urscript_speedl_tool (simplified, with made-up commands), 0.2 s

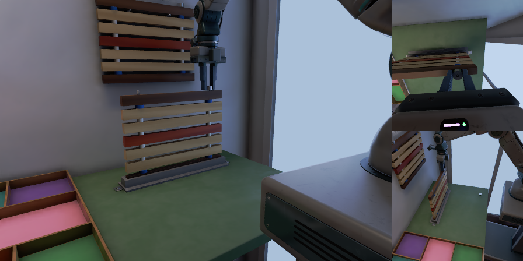R 39 38 856, 0 100 0, 83 0 56, 24. Base. Camera 315, 0 21 98, 100 1 0

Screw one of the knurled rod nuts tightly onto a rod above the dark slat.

speedl(in_tool([0.000, 0.000, 0.000, 0.00, 0.00, -0.01]), a=5)
rq_move(167)
set_base([0.000, 0.000, 0.00])
